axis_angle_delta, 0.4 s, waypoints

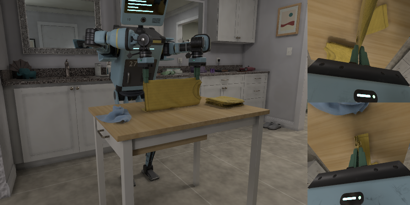R 580 -180 931, 0 0 -100, -100 -1 0, 4. L 577 167 931, 0 1 -100, -100 -1 0, 5. Base. Camera 1597 -646 1017, -88 44 -18, 45 89 -1

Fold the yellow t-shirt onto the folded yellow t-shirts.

right position: -2.0 0.0 -0.9; rotation: -0.18 0.98 -0.02 0.1; gripper: 0.0
left position: -1.9 -0.1 -0.9; rotation: -0.68 -0.72 0.14 0.2; gripper: 0.7
base: 0.0 0.0 0.0
